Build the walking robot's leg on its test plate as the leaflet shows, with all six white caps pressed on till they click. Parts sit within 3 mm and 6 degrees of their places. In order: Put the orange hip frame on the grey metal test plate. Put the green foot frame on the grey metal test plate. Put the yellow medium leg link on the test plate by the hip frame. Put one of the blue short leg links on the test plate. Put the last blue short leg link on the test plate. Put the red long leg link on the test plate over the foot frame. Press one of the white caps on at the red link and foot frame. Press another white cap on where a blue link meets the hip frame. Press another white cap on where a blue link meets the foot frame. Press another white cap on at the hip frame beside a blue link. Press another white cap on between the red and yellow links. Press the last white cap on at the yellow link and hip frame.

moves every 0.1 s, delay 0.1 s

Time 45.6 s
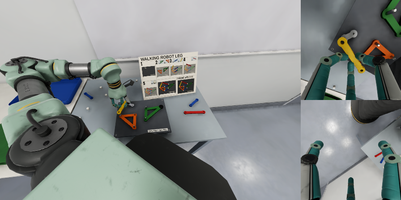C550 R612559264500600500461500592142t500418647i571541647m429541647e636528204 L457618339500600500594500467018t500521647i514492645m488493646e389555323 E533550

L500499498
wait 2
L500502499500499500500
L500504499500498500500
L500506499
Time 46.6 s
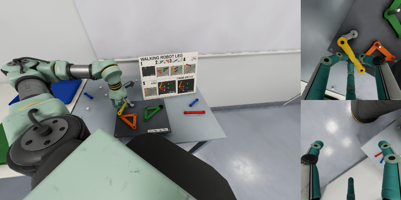C550 R612559264500600500461500592142t500418647i571541647m429541647e636528204 L457620339500600500595500468018t500521647i514492645m488493646e389555324 E533550

L500508499
L500509499
L500509499t500495498i501502500
L500509499
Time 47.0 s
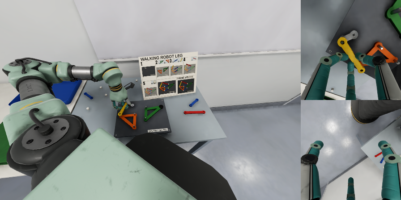C550 R612559264500600500461500592142t500418647i571541647m429541647e636528204 L457623339500600500595500468018t500521647i514492645m488493646e389556324 E533550

L499509499
L500507499
L500505499
hold
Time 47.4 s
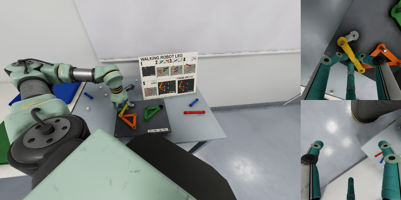C550 R612559264500600500461500592142t500418647i571541647m429541647e636528204 L458626339500600500595500468018t500521646i514492645m488493646e390556324 E533550

hold
hold
Lt500497499i500502500m500502500
L499499499t500499500i500501500m500501500
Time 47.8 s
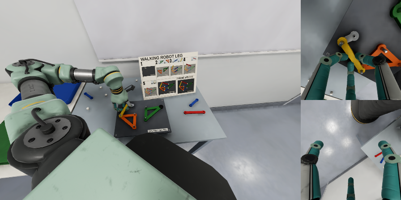C550 R612559264500600500461500592142t500418647i571541647m429541647e636528204 L458627339500600500595500468018t500521646i514492645m488492646e390557324 E533550

Lt500501500i501500500m499500500
Lt500502500i502499500m498499500
Lt500503500i503498500m497498500
Lt500504500i504498500m496498500
Lt500503500i504498500m495498500
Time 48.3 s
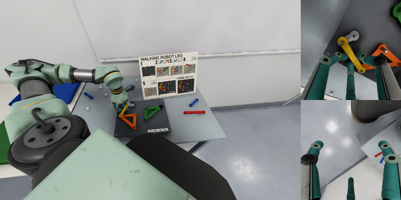C550 R612559264500600500461500592142t500418647i571541647m429541647e636528204 L457627339500600500595500468022t500523647i516491646m486491646e390557324 E533550

Lt500500499i504498501m494497501
Lt500499500i503498501
hold
L500497499m498499500
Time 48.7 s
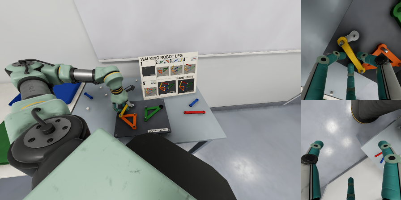C550 R612559264500600500461500592142t500418647i571541647m429541647e636528204 L457627339500600500595500468031t500525646i520489646m481489646e390557324 E533550

L499487499
L496476501500499500500t500501500i501499500
L480469509500494500500
L462468519500487500500
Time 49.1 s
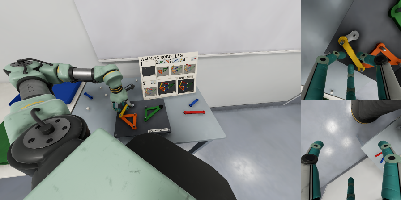C550 R612559264500600500461500592142t500418647i571541647m429541647e636528204 L457624339500600500595500469033t500525647i521488646m479487647e389556324 E533550

L443475528500478500500
L431483534500472500500
L425491537500468500500
L423495539501466500500
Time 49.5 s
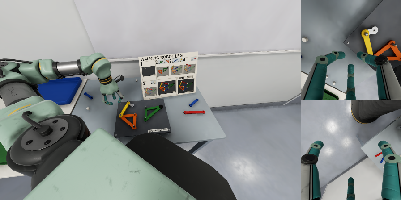C550 R612559264500600500461500592142t500418647i571541647m429541647e636528204 L445617346500600500599500483035t500526647i522487646m478487647e381552313 E533550

L422497539501466500500
L422498539501466501500e490499484
L421499538500466501500
L422501538500465501500
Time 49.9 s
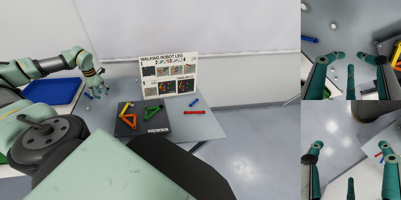C550 R612559264500600500461500592142t500418647i571541647m429541647e636528205 L418615360501600500597499524035t500526647i522487646m478487647e375550304 E533550

L422505537500465501500
L425512537501466501500
L431524534501468501500
L441535529501471501500
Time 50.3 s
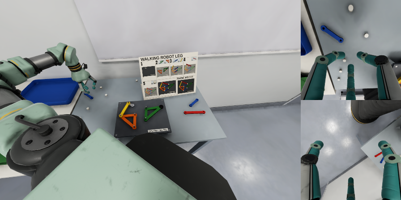C550 R612559264500600500461500592142t500418647i571541647m429541647e636528204 L397617370501600499584500555035t500526647i522487646m478487647e376550304 E533550

L459539520501476501500
L475537512501481501500
L488525505501488501500
hold
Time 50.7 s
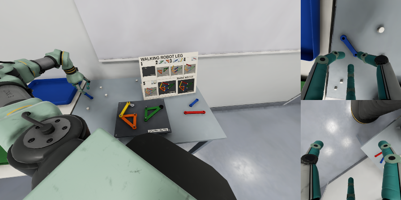C550 R612559264500600500461500592142t500418647i571541647m429541647e637528204 L379629379501600500561500579035t500526647i522487646m478487647e380553311 E533550

hold
hold
hold
L501499499
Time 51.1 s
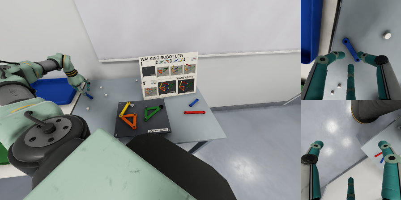C550 R612559264500600500461500592142t500418647i571541647m429541647e636528204 L377632380500600500557500582035t500526647i522487646m478487647e380554312 E533550

hold
hold
hold
L502498499
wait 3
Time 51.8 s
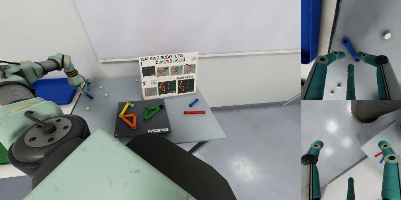C550 R612559264500600500461500592142t500418647i571541647m429541647e636528204 L377632380500600500557500582035t500526647i522487646m478487647e380554312 E533550

hold
L500504498500499500500
L499509498
L499516498
L499519499
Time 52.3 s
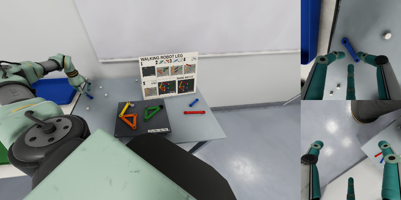C550 R612559264500600500461500592142t500418647i571541647m429541647e636528204 L378634380500600500556500583035t500526647i522487646m478487647e381554313 E533550

L500519499
L500517499t500497500i498501500m502501500
L500513499t500496499i496502499m504503499
L500509499t500497500i498501500m502501500
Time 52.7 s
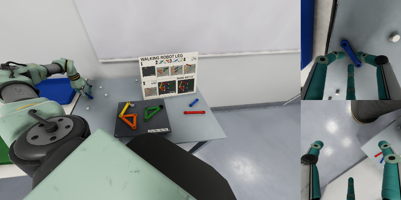C550 R612559264500600500461500592142t500418647i571541647m429541647e636528204 L377640380500600500556500583034t500525647i522487646m479487647e382555315 E533550

L500506498t500497499i497502499m503502499
L500503499t500501500i501500500m499500500
L500501499t500501500i500500501m499500500
Lt500501501m499499501
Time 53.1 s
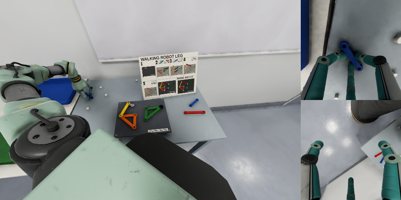C550 R612559264500600500461500592142t500418647i571541647m429541647e636528204 L377643380500600500556500583027t500522646i519489646m482489646e383556316 E533550

Li501500500
Lt500497499i496502498m505502498
Lt500496499m505503498
Li496502499
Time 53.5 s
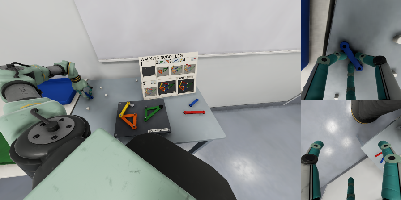C550 R612559264500600500461500592142t500418647i571541647m429541647e636528205 L377643381500600500556500583024t500521646i517490645m483490645e383556316 E533550

L500500498
hold
Li498502500
Lt500497499
hold
Li499502499
L500499498
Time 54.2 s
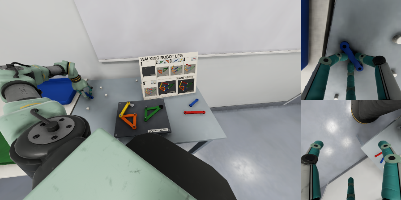C550 R612559264500600500461500592142t500418647i571541647m429541647e636528204 L377643381500600501556499583020t500520646i515491645m485491645e383556316 E533550

L500491498
L501480498500501500500m502502500
L505461497500507500500
L512446493500516500500
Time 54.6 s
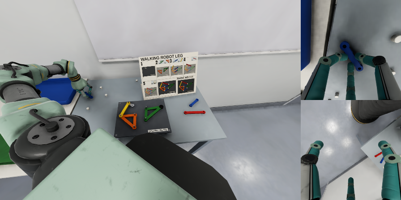C550 R612559264500600500461500592142t500418647i571541647m429541647e636528204 L377640380500600500557500582020t500520646i515491645m485491645e382555315 E533550

L528440486500526500500e485490478
L544443479500533501500e485492478
L560457473500537501500e489496482
L570471469500540501500
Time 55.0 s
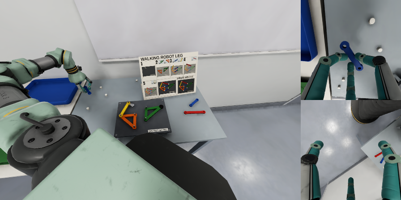C550 R612559264500600500461500592142t500418647i571541647m429541647e636528204 L387623376500600500577500564020t500520646i515491645m486491645e378552308 E533550

L577484467500541500500
L580492465500541500500
L581497464499541500500
L581499463499541500500
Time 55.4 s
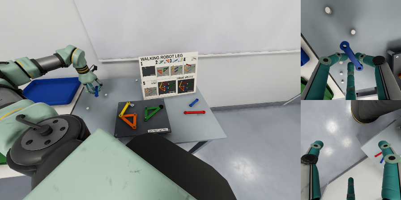C550 R612559264500600500461500592142t500418647i571541647m429541647e636528205 L410618367499600501597501525020t500520646i515491645m486491645e376551305 E533550

L581499463499541499500
L581499463499541499500
L581499464499541499500
L581499464499541499500
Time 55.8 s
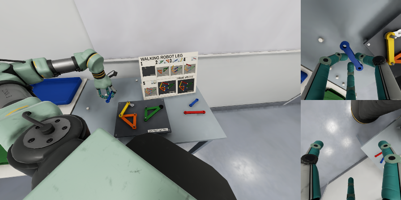C550 R612559264500600500461500592142t500418647i571541647m429541647e636528205 L433618357499600501599501485020t500520646i515491645m486491645e380552312 E533550

L581500464500540500500e542511550
L580499464500540500500e551509553
L578499465500538500500
L573499467500535500500
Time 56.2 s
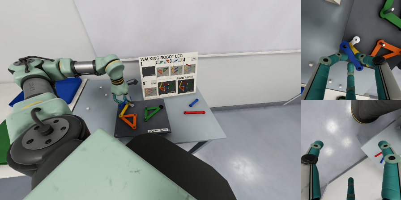C550 R612559264500600500461500592142t500418647i571541647m429541647e636528204 L462619345499600500580501440020t500520646i515491645m486491645e392556326 E533550

L562499472500529500500
L548498477500522499500
L530498485500514499500
hold
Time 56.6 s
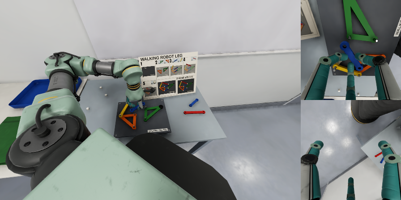C550 R612559264500600500461500592142t500418647i571541647m429541647e636528204 L481618337499600501557501418020t500520646i515491645m486491645e409558340 E533550

hold
hold
hold
hold
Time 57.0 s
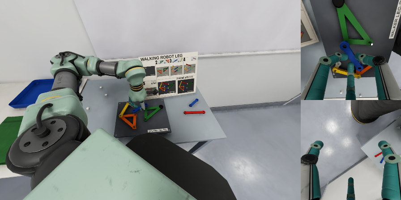C550 R612559264500600500461500592142t500418647i571541647m429541647e636528204 L483618336500600501554501416020t500520646i515491645m486491645e414558343 E533550

hold
hold
L499499500
L498500500
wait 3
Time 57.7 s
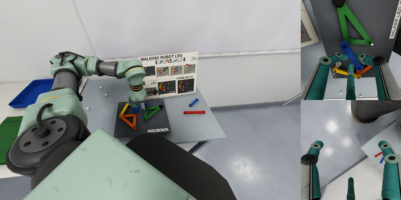C550 R612559264500600500461500592142t500418647i571541647m429541647e636528204 L483618336500600501554500416020t500520646i515491645m486491645e413558342 E533550

L500500498
L500502497
L500504497
L500505498
L499506499
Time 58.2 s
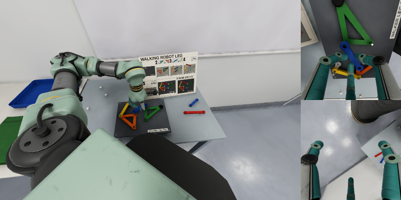C550 R612559264500600500461500592142t500418647i571541647m429541647e636528204 L483619336500600501554501416020t500520646i515491645m486491645e413559342 E533550

L499506499
L499507499
L499507499
L500508499
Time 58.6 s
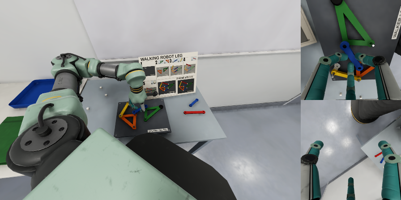C550 R612559264500600500461500592142t500418647i571541647m429541647e636528204 L483622336500600500554500416020t500520646i515491645m486491645e413560342 E533550

L500509499
L500510499
L500509500
L500507500
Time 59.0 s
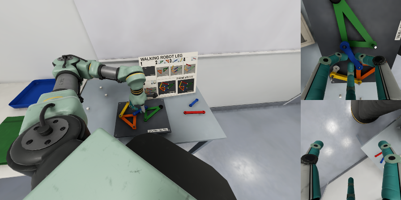C550 R612559264500600500461500592142t500418647i571541647m429541647e636528204 L483624336500600501554500416019t500520646i515491645m486492645e413561342 E533550

L500505500
L499503499
Lt500496499i498501499
hold
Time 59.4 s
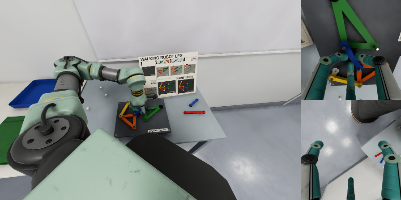C550 R612559264500600500461500592142t500418647i571541647m429541647e636528204 L483627336500600501554500416019t500520646i514492645m486492645e413562342 E533550

Li499501500m501501499
hold
hold
Lt500498499i500501500m500501500
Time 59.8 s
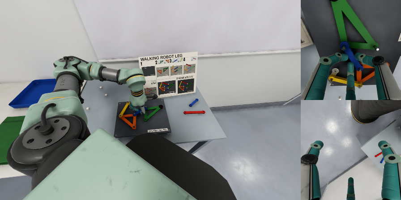C550 R612559264500600500461500592142t500418647i571541647m429541647e636528204 L483627336500600501554500416018t500520646i514491645m487491645e413562342 E533550

Lt500501500i503499501m497499501
Lt500504501i507497502m493497502
Lt500504500i508496502m492496502
Lt500504500
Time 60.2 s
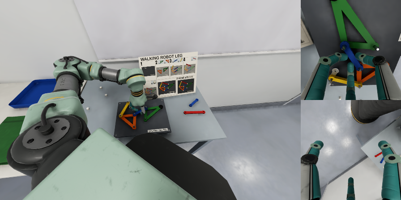C550 R612559264500600500461500592142t500418647i571541647m429541647e636528204 L483627336500600501554500416023t500522647i516490646m484490645e413562342 E533550

Lt500502500
Li501500500
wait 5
L500490499
L501480500
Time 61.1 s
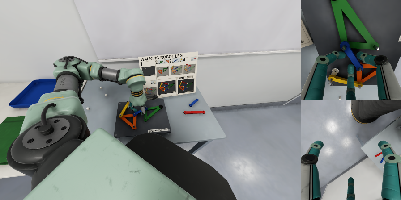C550 R612559264500600500461500592142t500418647i571541647m429541647e636528204 L483627336500600501554500416034t500525647i522488647m479487647e413562342 E533550

L506467503500502500500
L514459508500503500500
L528459516500505500500
L541464523499506500500
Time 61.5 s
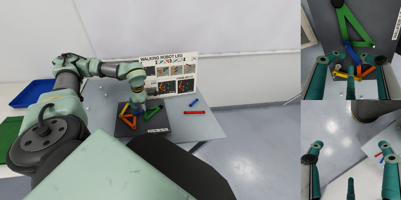C550 R612559264500600500461500592142t500418647i571541647m429541647e636528204 L485619337500600501553500415034t500525647i522488647m479487647e415559343 E533550

L549474527499507500500
L550483528500507500500
L543490524500506500500
L533494519
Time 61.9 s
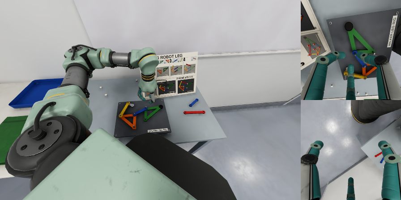C550 R612559264500600500461500592142t500418647i571541647m429541647e636528204 L498610345500600500547500412034t500525647i522488647m479487647e428554349 E533550

L520497511500503500500
hold
hold
hold
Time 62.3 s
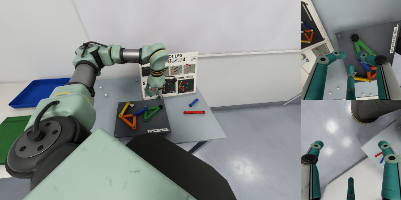C550 R612559264500600500461500592142t500418647i571541647m429541647e636528204 L506609350500600499544500410034t500525647i522488647m479487647e436553351 E533550

hold
hold
B502493503
B504480509
B507467516
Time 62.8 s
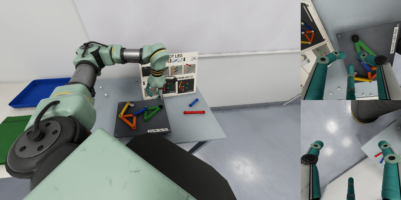C550 R612559264500600500461500592142t500418647i571541647m429541647e637528204 L507609350500600499543499410034t500525647i522488647m479487647e438553351 E533550

B510456520
B512448523
B513444525
B513445525
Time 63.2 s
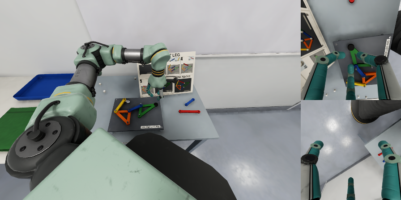C550 R613559264500600500461500592142t500418647i571541647m429541647e637528203 L508609350500600500543500410034t500525647i522488647m479487647e438553351 E533550

B512449523
B510457520
B508468515
B504481509
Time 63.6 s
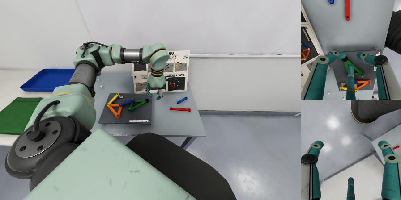C550 R612559264499600500461499592142t500418647i571541647m429541647e634528205 L506609350499600500543500410034t500525647i522488647m479487647e435553352 E533550

hold
hold
L496499500
hold
